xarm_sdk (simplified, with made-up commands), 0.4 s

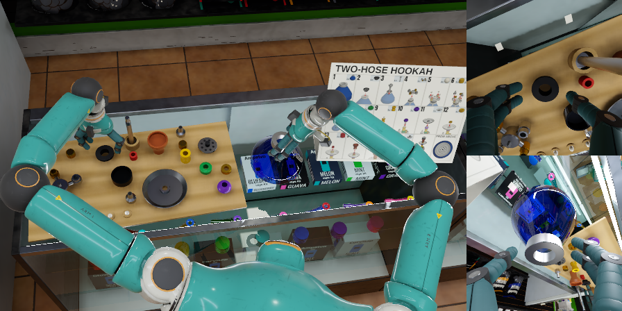R 501 51 126, 10 36 -93, -97 26 -1, 85, tips 0 -51 145, 12 50 147, -12 51 146. L 395 539 58, 0 0 -100, 0 -100 0, 68, tips 0 43 146, 12 -42 146, -12 -42 146. Base. Camera -257 95 1190, 54 6 -84, 22 -97 7
right.set_servo_cartesian([500.8, 50.9, 126.3, -179.4, 21.8, -104.6])
right.set_gripper_position(571)
right.move_thumb(0.0, -51.4, 145.4)
right.move_index(11.5, 50.4, 146.7)
right.move_middle(-11.5, 50.5, 146.3)
left.set_servo_cartesian([394.5, 538.9, 58.0, -179.8, -0.2, -0.1])
left.set_gripper_position(461)
left.move_thumb(0.0, 43.4, 145.8)
left.move_index(11.5, -42.1, 146.5)
left.move_middle(-11.5, -42.1, 146.5)
base.move(0.0, 0.0, 0.0)

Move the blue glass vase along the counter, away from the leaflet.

right.set_servo_cartesian([500.9, 50.7, 126.3, -179.4, 21.7, -104.6])
right.set_gripper_position(487)
right.move_thumb(0.0, -46.4, 145.4)
right.move_index(11.5, 42.9, 146.7)
right.move_middle(-11.5, 41.4, 146.3)
left.set_servo_cartesian([394.6, 539.0, 57.7, -179.8, -0.1, -0.1])
left.set_gripper_position(463)
left.move_thumb(0.0, 43.8, 145.8)
left.move_index(11.5, -42.3, 146.7)
left.move_middle(-11.5, -42.3, 146.7)
base.move(-0.2, 0.0, 0.0)
